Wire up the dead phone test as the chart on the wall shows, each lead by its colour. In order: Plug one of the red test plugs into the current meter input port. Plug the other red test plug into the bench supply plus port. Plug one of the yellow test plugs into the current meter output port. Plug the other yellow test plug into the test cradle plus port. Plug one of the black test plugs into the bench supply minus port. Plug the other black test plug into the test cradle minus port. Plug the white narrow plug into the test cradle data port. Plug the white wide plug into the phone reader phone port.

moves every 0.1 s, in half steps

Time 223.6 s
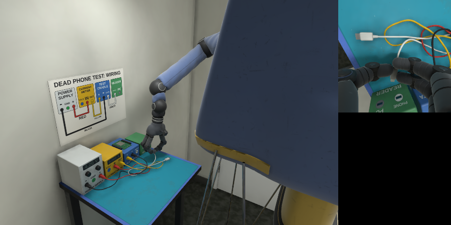C520 R484654504487599492423485438001t500486659i515505657m485514661e561518581

R478494475499464502500
R478496477499464502500e474492495
R476496480499466502500
R473496486499470502500
R474498490498472504500
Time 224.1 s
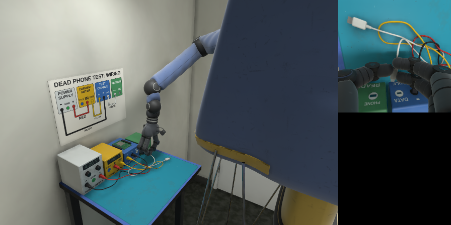C520 R479653499489599487445483418001t500486659i515505657m485514661e553517578

R475498497499480502500
R477498503499488502500
R479498504
R485498504500498500500e490494498
R488498503
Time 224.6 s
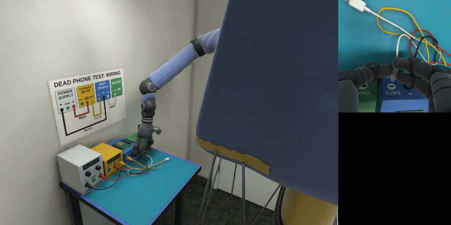C520 R472653499489598485457482412001t500486659i515505657m485514661e549516577

R490498502
hold
R498498499
hold
hold
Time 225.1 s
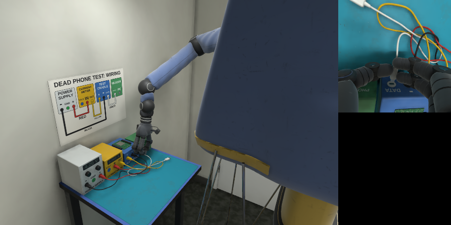C520 R471654500489598485457482412001t500486659i515505657m485514661e548516577

R499498497505500498500
R496498498509500495500
R495498498512500492500
R496498498512500492500
R496496498512500492500
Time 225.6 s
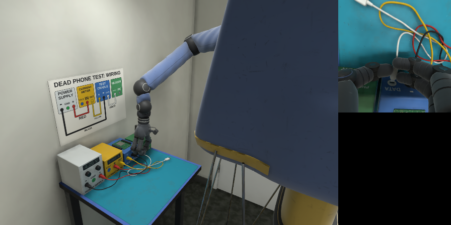C520 R470654501494600493456491411001t500486659i515505657m485514661e541515574

R498496499510500493500
R499496497506500496500
R501498498
hold
Ri500499500m500489494
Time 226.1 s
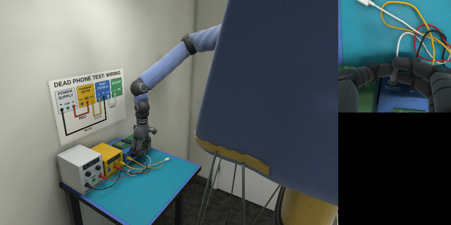C520 R469654501497600497456495410001t500486659i515505657m485514661e536514572

hold
hold
R499498497500502500500
R498498499499502502500
R498498499497502503500
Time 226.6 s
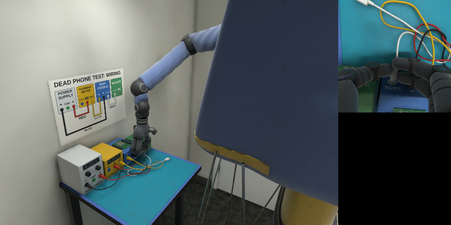C520 R469654501496600496455495411000t500486659i515504657m485514661e537514572

hold
R500498500499500502500
R498498499499500502500
hold
hold
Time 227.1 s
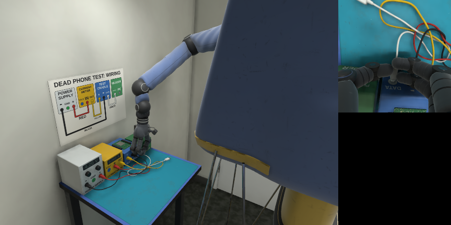C520 R469654501495600494455493411000t500486659i515504657m485514661e539515573

R498496499
hold
R496496498
R496496500500502500500
R493496501
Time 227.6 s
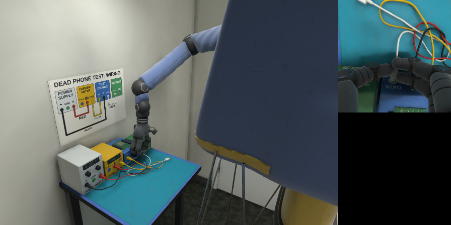C520 R469654501495600494455493411000t500486659i515504657m485514661e539514573

hold
hold
hold
hold
R499496497
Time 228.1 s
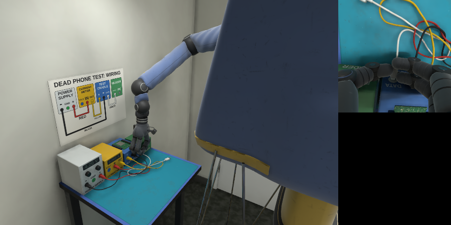C520 R468654502495600494454493411000t500486659i515504657m485514661e539514573

Rt500508496i500498499m500487492
Rt500513493i500494497m500483490
Rt500516491i500493496m500482489
Rt500516490i500494497m500481488
R498498499t500517490m500480488
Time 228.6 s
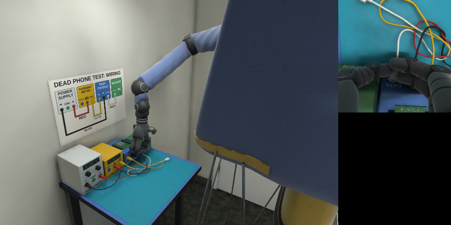C520 R468653502495600494454493411000t500487660i515500655m485514661e539514573

R496498498i500495498
Rt500517489
R495498498i500495497m500479488
R496496500
R496496500
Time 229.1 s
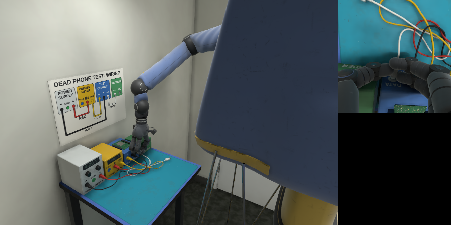C520 R468654502495600494454493411000t500487661i515500656m485514661e538514573

R496496500
R496498500
hold
hold
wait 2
R498498499
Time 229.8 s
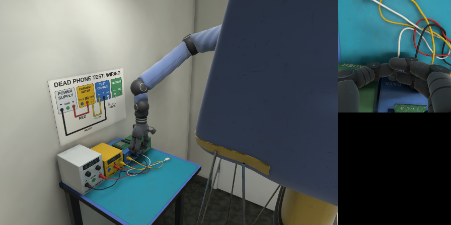C520 R467654502495600494454493411000t500488661i515500656m485513661e538514573

R497498501
hold
R497496503
hold
hold
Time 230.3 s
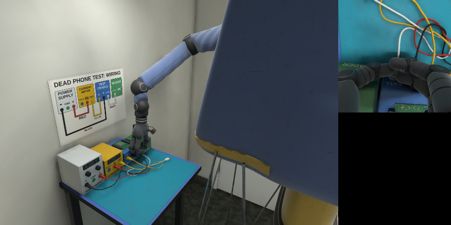C520 R467653502495600494455493411000t500488661i515500656m485514661e538514573

hold
hold
hold
hold
hold
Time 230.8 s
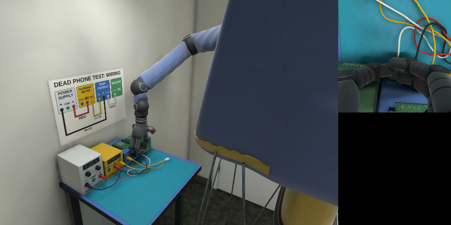C520 R467653503495600494455493411000t500489660i515500656m485513661e538514573

hold
Rt500516489i500494496m500479487
Ri500495497m500488494
Rt500509494i500496499m500494499
Ri500497499m500495499
Rt500507495i500498500m500496499
Rt500506496i500499500m500497499
hold
Rt500507496i500498500m500496499
Rt500507495m500496498
Rt500506496m500497499
Rt500505496i500499500
hold
Rt500506496
Ri500498500
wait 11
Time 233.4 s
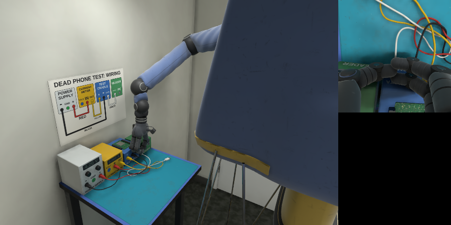C520 R467653503494600494455493411000t500493658i515503657m485504658e538514573

R501494498t500505496i500499500m500498499
R503492497498500499500t500504497i500500501m500499500
R507492494497498503500t500501498i500503501m500502500
R508494493492498507500t500494499i500509502m500507501
R512496492491496511500t500490501i500513503m500511502e553504519
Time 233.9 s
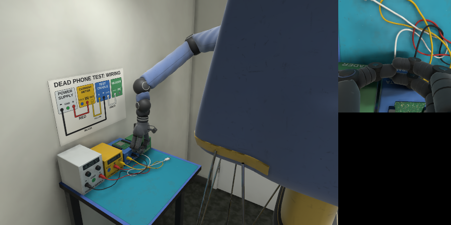C520 R468652502491599491456488411000t500490658i515508658m485508659e542514575

R515496491490494513500t500491501m500510502
R513498491489496515500
R510502492490496513500
R507500494
hold
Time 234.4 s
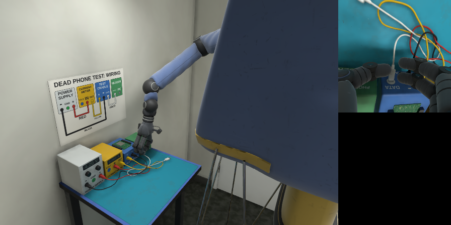C520 R470652500483597483461478411011t500483659i515516660m485516660e555516579

hold
hold
R502498496
R502500496
R503504497
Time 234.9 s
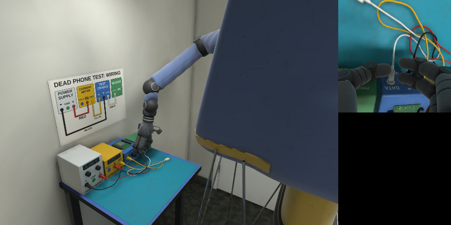C520 R470653500483597483461477411011t500483659i515516660m485516660e555516579

R503506499
R501506498
R500504496
hold
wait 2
R501498498
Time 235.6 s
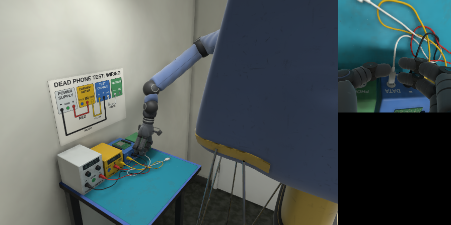C520 R470654500483597483461477411011t500483659i515516660m485516660e555518579

R501500498
R502502496
hold
R500500496
Rt500505500i500496500m500495500
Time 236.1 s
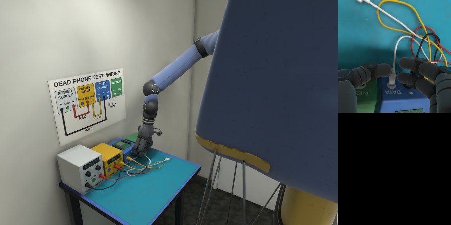C520 R470655500483597483461477411011t500483659i515516660m485516660e555518579

Rt500506500i500495500
Ri500495500m500494500
Rt500501500i500495500m500494500
Rt500499499i500495500m500499499
Rt500502498i500500499m500498498
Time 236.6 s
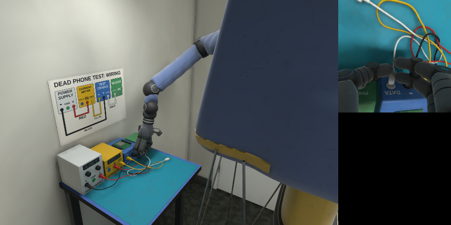C520 R470655500483597483461477411002t500486659i515508660m485512661e555518578

Rt500504497i500500498m500497497
Ri500501499m500497498
Rt500504498i500499500
hold
R498496499
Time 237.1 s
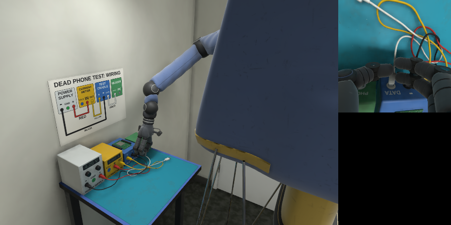C520 R470655500483597483461477411001t500487659i515508659m485512660e555518579

R498496499497500501500
R496496500
R497496503499500502500
R495494502499500502500
R495496502
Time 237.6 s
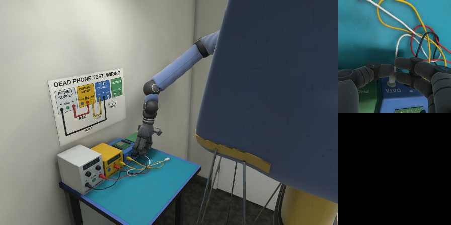C520 R470655500482597481461476411000t500488659i515508659m485513661e556518579

R493496501497500501500
R492496503
R492494503499502502500
hold
hold
hold
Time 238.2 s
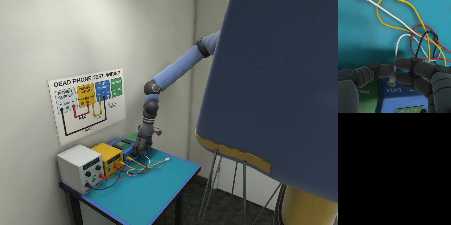C520 R470655501481596480461474412000t500488659i515508659m485513661e557519579

R493494501498500499500t500503498m500494497
R496492500497500497500i500499499e493490501
R496492500497500497500t500504498
R496494500498500495500
R496494500498500495500
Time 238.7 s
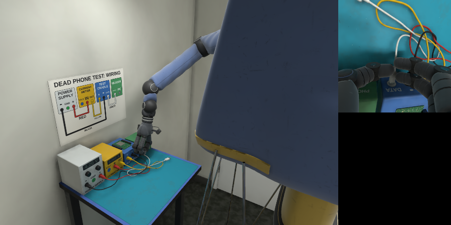C520 R470654501485596478460473412000t500488659i515508658m485513661e556517579

R496494500497500497500
R496494500495500496500
R497494501498500495500
hold
hold
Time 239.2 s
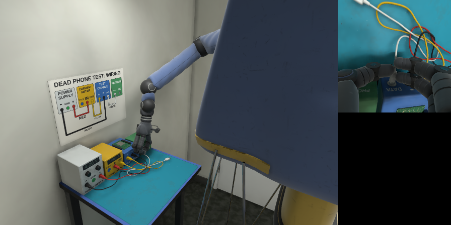C520 R470654501489596475459473413000t500488659i515508658m485513661e554517579

R496496498500500500500
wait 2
R496496500
R494496499
R491496500
hold
R490498502
